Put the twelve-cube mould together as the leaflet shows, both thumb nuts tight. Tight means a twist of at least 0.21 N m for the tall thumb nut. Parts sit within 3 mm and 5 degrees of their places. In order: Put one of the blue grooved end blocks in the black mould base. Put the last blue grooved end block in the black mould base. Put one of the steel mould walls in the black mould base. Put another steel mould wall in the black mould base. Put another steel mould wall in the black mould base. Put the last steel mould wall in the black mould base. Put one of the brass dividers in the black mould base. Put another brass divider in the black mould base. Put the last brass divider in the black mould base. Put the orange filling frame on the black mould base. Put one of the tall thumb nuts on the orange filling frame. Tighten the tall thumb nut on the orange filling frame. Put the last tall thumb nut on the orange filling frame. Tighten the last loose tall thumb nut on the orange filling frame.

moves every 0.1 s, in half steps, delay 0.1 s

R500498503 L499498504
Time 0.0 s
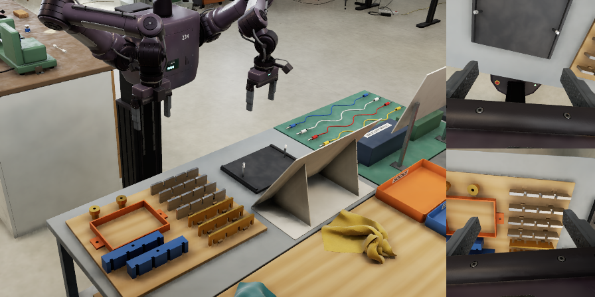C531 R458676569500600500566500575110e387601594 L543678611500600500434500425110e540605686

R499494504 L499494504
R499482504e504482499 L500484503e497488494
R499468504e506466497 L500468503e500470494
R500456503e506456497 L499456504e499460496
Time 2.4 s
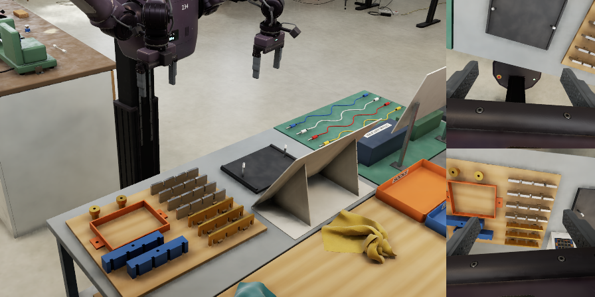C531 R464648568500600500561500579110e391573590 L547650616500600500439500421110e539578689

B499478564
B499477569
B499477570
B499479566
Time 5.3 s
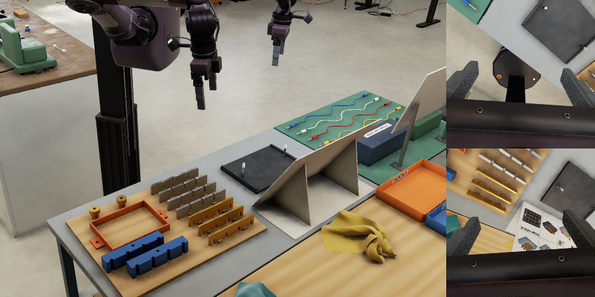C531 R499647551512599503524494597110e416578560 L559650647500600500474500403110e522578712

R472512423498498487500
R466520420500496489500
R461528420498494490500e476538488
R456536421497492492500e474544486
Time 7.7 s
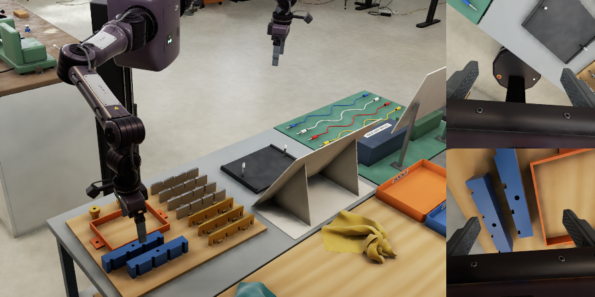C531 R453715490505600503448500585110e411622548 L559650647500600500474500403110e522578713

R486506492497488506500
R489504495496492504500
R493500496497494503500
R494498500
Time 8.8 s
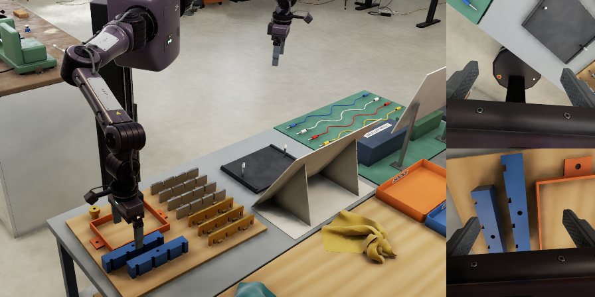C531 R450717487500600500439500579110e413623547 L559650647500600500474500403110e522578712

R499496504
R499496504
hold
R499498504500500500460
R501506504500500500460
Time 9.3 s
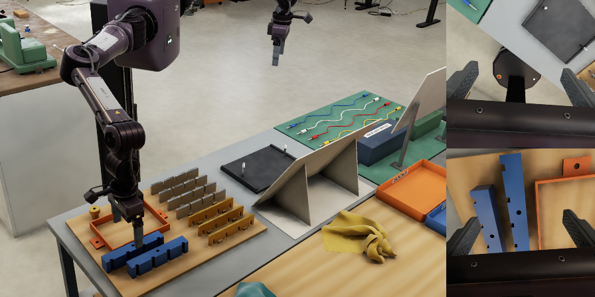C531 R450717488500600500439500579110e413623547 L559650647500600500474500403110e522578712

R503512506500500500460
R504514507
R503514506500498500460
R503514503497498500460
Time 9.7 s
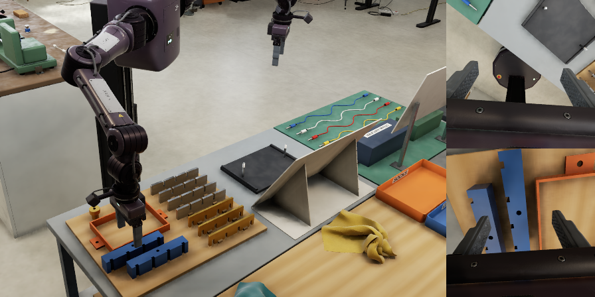C531 R451720488500600501439499579075e414623547 L559650647500600500474500403110e522578712

R503514503497500500471
R504514504500500500500
R506514503
R506516503500498500500
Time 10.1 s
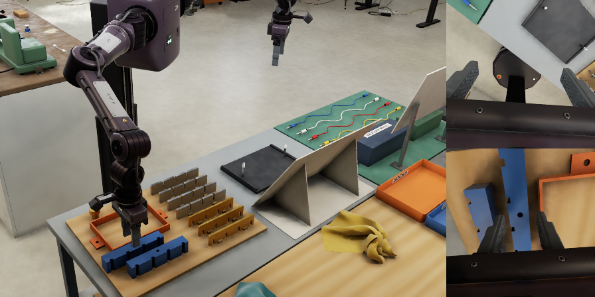C531 R453724488500600500438500579041e417623546 L559650647500600500474500403110e522578712

R503520506
R500528506
R499534504
R499530504
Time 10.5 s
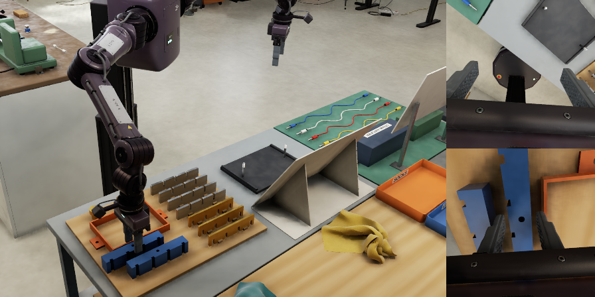C531 R453730488499600500438499578041e419624546 L559650647500600500474500403110e522578712

R497522506
R500510506
R499500504
hold
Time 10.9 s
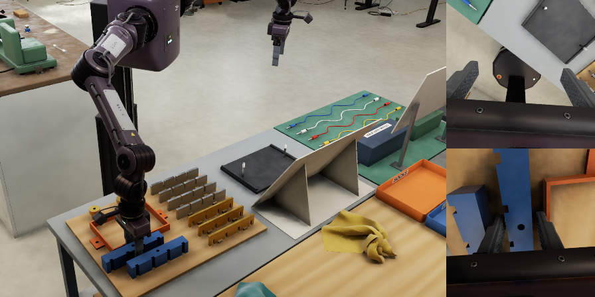C531 R454734489499600500438500578041e422625545 L559650647500600500474500403110e522578712

R497496503500500500460
hold
hold
hold
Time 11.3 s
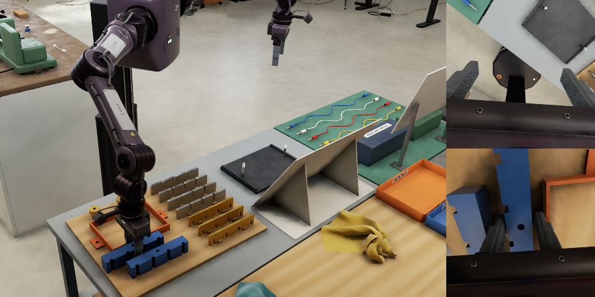C531 R453734489500600500438500578031e422625545 L559650647500600500474500403110e522578713

hold
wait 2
R497492503
R497486503
R497474503
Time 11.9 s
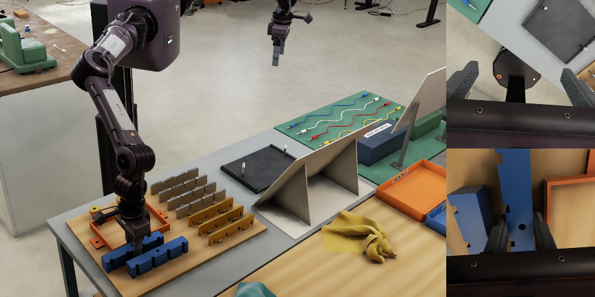C531 R453734488499600500438499578030e421625545 L559650646500600500474500403110e522578713

R499458504
R501446504
R501432504
R500440506499500499500
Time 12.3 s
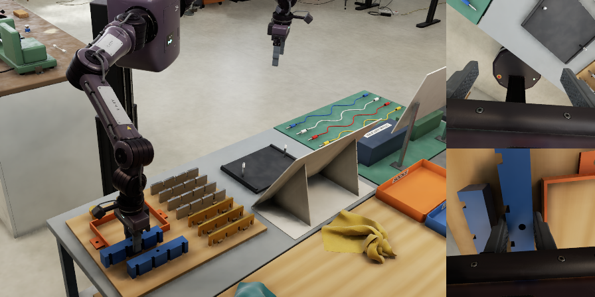C531 R453725488499600500438499578030e417623546 L559650646500600500474500403110e522578713

R500458506
R499478504
R500486503
hold
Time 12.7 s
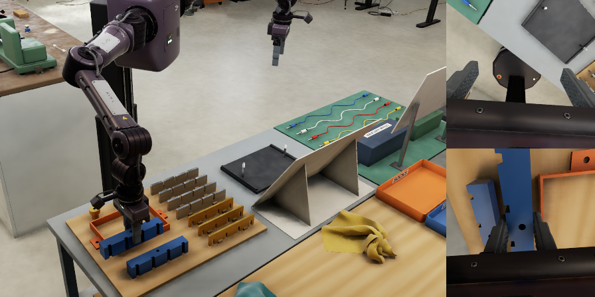C531 R453722488500600500438500578030e415623547 L559650646500600500474500403110e522578713

hold
hold
hold
R499484507
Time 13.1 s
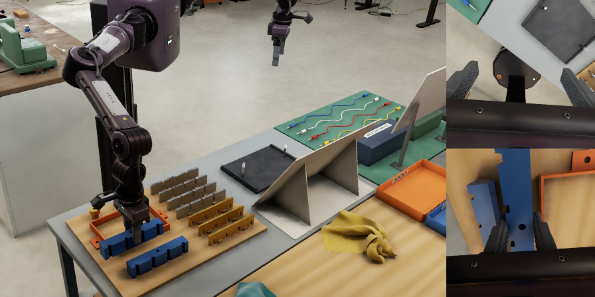C531 R453722488500600500438500578030e415623547 L559650646500600500474500403110e522578713

hold
hold
R499486504
R500478506500496500500 L493498507500502500500
R503468511500492500500 L489498511500504500500e493492496
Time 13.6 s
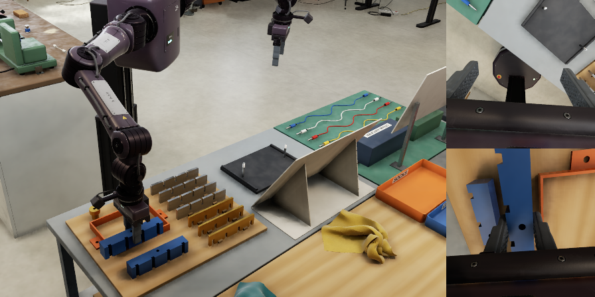C531 R453721488500600500438500578030e415623547 L559650646500600500474500403110e522578713

R513462524499486499500 L486498514499506499500e492486500
R522460538499482499500 L485498516499506499500e490488502
R535464553500478500500 L482498516500508500500e492490500
R545472566500478500500 L482498513500508500500e493490499
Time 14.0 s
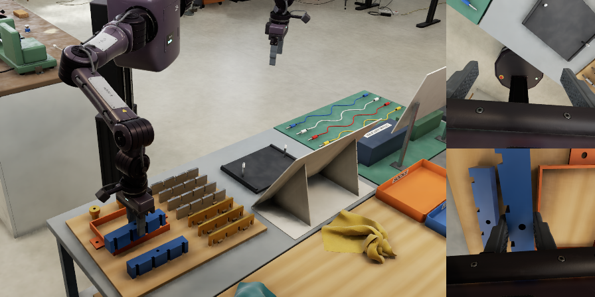C531 R456716492500600500430500571030e411622548 L557650648500600500470500404110e521575716

R553484574500474500500 L482500513499508501500e493490502
R555490581500472500500 L482502516499508501500e492490506
R558488581500468500500 L479500516500508500500e492490506
R555486578500466500500 L478498517500510500500e490490504
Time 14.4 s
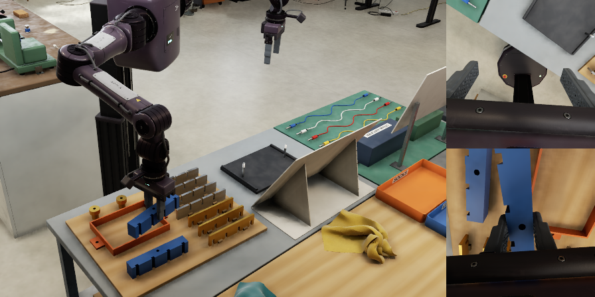C531 R468715507499600500417500556030e410622548 L553650650500600500464500407110e519572719

R552486576501466499500 L478496517500510500500e489488506
R549488573501468499500 L475498517500510500500e492488506
R551488571500466500500 L475498517500510500500e493492507
R549488570500466500500 L476500519500510500500
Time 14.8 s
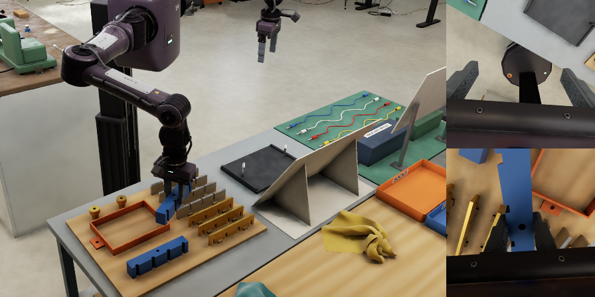C531 R480714523500600500406500533030e414622547 L549650652500600500457500410110e517569722

R549486567500466500500 L476500519500510500500
R548486566500466500500 L475498517500512500500
R548486569500466500500 L475496517500512500500
R546486573500466500500 L473496516500510500500
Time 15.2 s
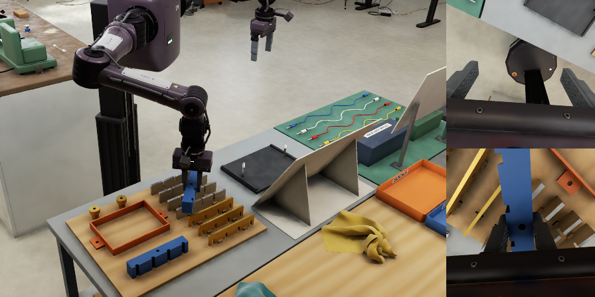C531 R492714537499600500400499507030e422623545 L544650655500600501450501413110e516568727

R551486574500468497500 L473498516499510501500
R552488576500466497500 L475498515499510501500
R555488576500466500500e575500500 L476498516500510500500
R553490577500466500500e582498504 L476498516500510500500
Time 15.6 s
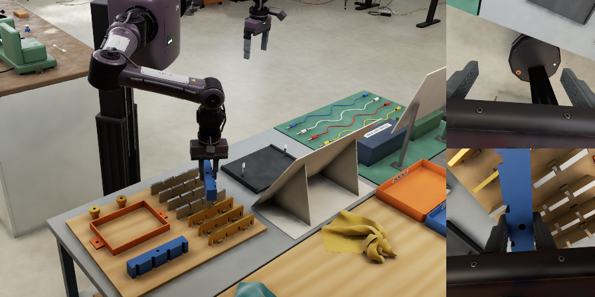C531 R503714553500600500402500481030e433623544 L539650658500600500443500418110e516568731

R556488577500468500500e579500510 L478500514500510500500
R555490578500468500500e581500514 L478498514500510500500
R558490578499470499500e585504521 L478498514500510500500
R556488577499472499500e584492526 L479498516500508500500
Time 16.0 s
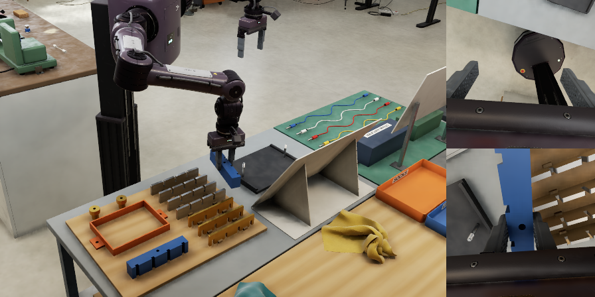C531 R516715569499600500410500457030e450623546 L535650660500600501437500422110e515567734

R549486573501476499500e574480527 L480498514499508499500
R539486560500482500500e563488527 L482500513500508500500e500502503
R530488549499486499500e553498526 L483498512500506500500e496496501
R526490539499490499500e541496523 L483498509500506500500
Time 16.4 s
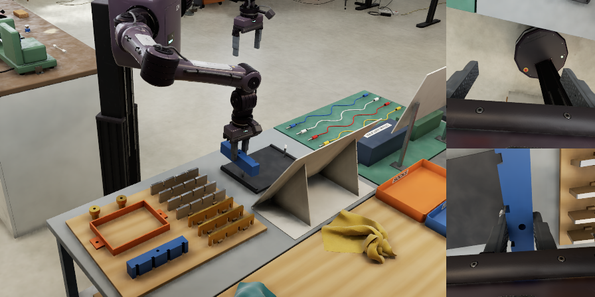C531 R528715584499600500419500441030e466622551 L531650663500600500432500427110e514567737

R517494528500492500500 L483498509500506500500
R510496518501492499500 L485500510500506500500
R503496511
hold
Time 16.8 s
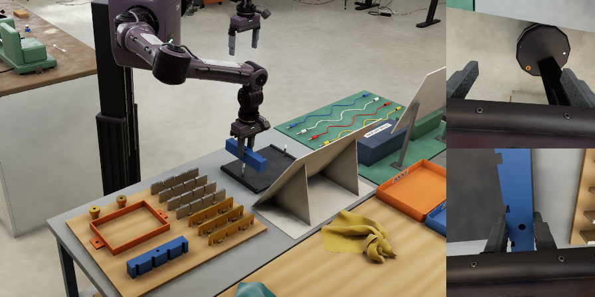C531 R533716590500600501424500435030e473622555 L529650664500600501429501430110e513566738

hold
R499486501
hold
hold
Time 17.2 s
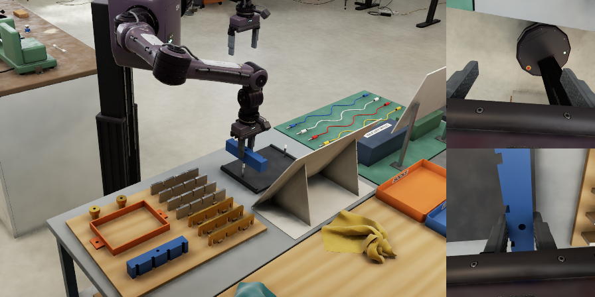C531 R533716591500600501424500435030e473622555 L528650664500600501429501430110e513566738

R497488503 L494498506
R497488500 L494498509
L494496509
hold
hold
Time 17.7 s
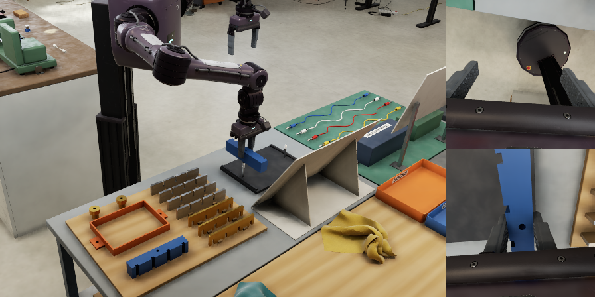C531 R533716590500600501424500435030e472622555 L528650665500600501429501430110e513566739

hold
R496498504497500500500
R493508504
R492508503
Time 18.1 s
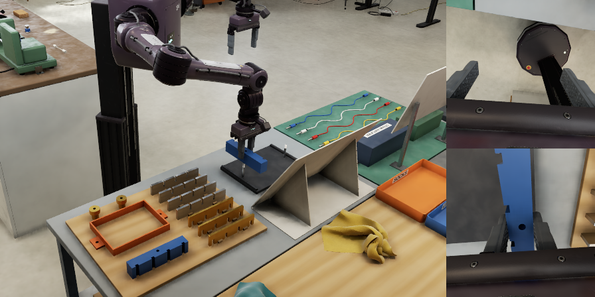C531 R532718590500600500424500435030e473623555 L528650665500600501429501430110e513566739

R497500500
R499496501
R499496504
R499496504499500499500
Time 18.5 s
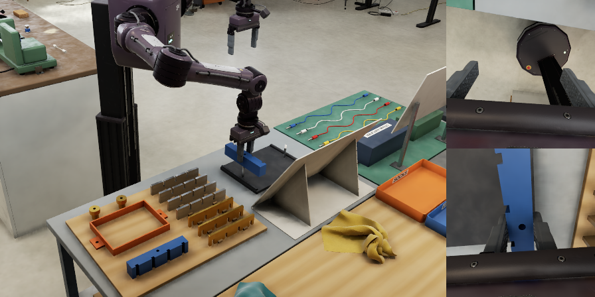C531 R532720590500600500424500435030e473624555 L528650665500600501429501430110e513566739

R496496504
R496502504
R497510503
R499518501
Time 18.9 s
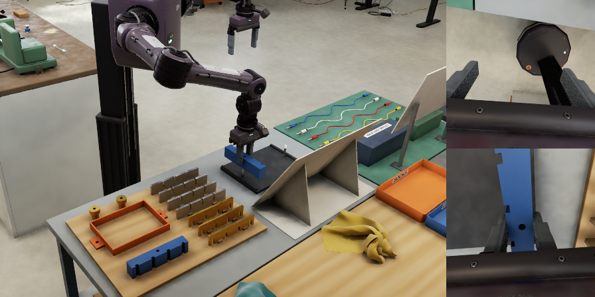C531 R532723590500600500424500435030e473625555 L528650665500600501429501430110e513566739

R499524501
R499524504
R499520504
R499512504
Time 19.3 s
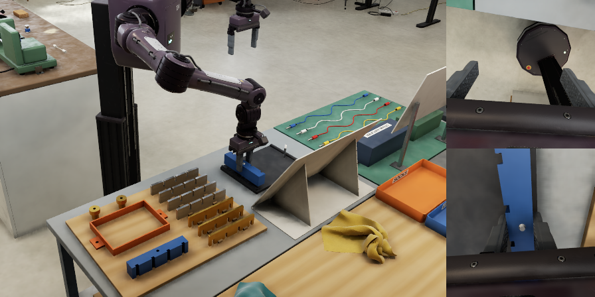C531 R532731590500600499424500435030e475629557 L528650665500600501429501430110e513566739

R497506506
hold
hold
hold
